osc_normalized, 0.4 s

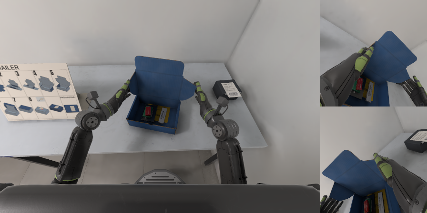R 453 -105 987, 48 84 -26, 85 -52 -11, 29, tips 55 104 74, 26 141 100, 4 154 102, -18 144 98, -40 123 85. L 449 95 986, 21 -94 -25, -96 -25 10, 31, tips 55 -104 74, 27 -146 93, 4 -154 102, -18 -144 98, -40 -123 85. Base. Head 0 55. Camera 93 1 1419, 57 0 -82, 0 -100 0

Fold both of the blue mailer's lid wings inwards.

[-0.107, 0.102, 0.009, 0.007, -0.001, -0.053, 0.42, 0.000, 0.000, 0.000, 0.001, 0.004, -0.007, 0.000, 0.000, 0.000, 0.000, 0.000, 0.000, 0.000, 0.000, 0.000, -0.039, 0.015, -0.013, 0.000, -0.001, -0.054, 0.38, 0.000, 0.000, 0.000, 0.005, 0.015, 0.016, 0.000, 0.000, 0.000, 0.000, 0.000, 0.000, 0.000, 0.000, 0.000, 0.000, 0.000, 0.000, 0.000, 0.000]
